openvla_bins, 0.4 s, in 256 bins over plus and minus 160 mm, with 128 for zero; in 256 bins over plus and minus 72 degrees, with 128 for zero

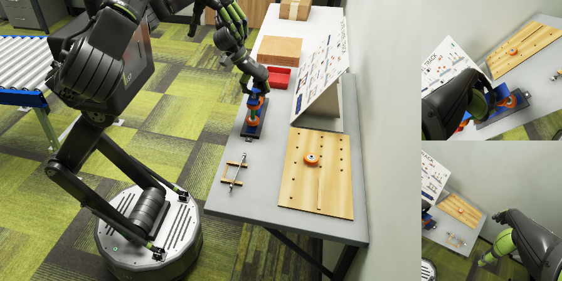R 13 -237 740, 3 75 67, 96 16 -22, 96, tips 15 -12 123, 21 106 124, 4 106 125, -13 107 122, -28 104 102. L 152 -152 1141, 3 75 66, -97 -14 21, 3, tips 17 -34 106, 18 -57 108, 7 -45 63, -11 -43 56, -22 -42 51. Base. Camera 1599, -3 -75 -67

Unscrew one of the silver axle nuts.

128 129 127 128 128 128 255 128 128 128 128 128 128 128 128 128 128 128 128 128 128 128 127 127 129 125 62 69 0 128 128 128 128 128 128 128 128 128 128 128 128 128 128 128 128 128 128
